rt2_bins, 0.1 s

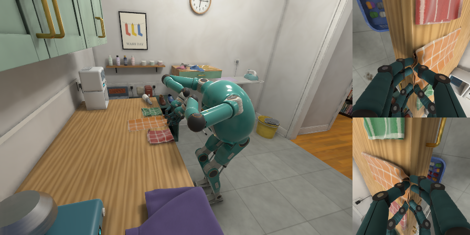R 443 -39 894, 62 18 -76, -76 -10 -65, 0, tips 0 -11 146, 12 4 147, -12 6 147. L 443 43 892, 62 -18 -76, 76 -10 64, 0, tips 0 11 146, 12 -3 147, -12 -3 147. Base. Camera 667 1023 1433, -24 -86 -44, -97 25 3

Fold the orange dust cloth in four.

0 128 128 128 128 128 128 255 128 128 128 128 128 128 128 128 128 128 128 128 128 128 128 255 128 128 128 128 128 128 128 128 128 128 128 128
